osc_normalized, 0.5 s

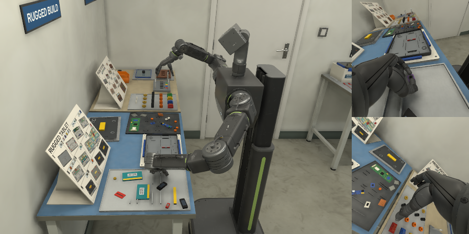R 394 -409 292, 0 0 -100, 100 0 0, 81, tips 13 -10 103, 18 89 104, 3 89 105, -11 90 102, -24 88 86. L 397 215 20, -45 -15 -88, -32 95 0, 5, tips 14 -25 91, 15 -49 92, 5 -37 56, -8 -34 50, -18 -34 45. Base. Camera 434 1302 875, -6 -89 -46, -100 5 3

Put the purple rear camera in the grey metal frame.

[0.000, 0.002, 0.001, 0.000, 0.000, 0.000, -1.00, 0.000, 0.000, 0.000, 0.000, 0.000, 0.000, 0.000, 0.000, 0.000, 0.000, 0.000, 0.000, 0.000, 0.000, 0.000, 0.118, -0.486, 0.126, 0.009, 0.001, 0.476, 1.00, 0.000, 0.000, 0.000, 0.000, 0.000, 0.000, 0.000, 0.000, 0.000, 0.000, 0.000, 0.000, 0.000, 0.000, 0.000, 0.000, 0.000, 0.000]
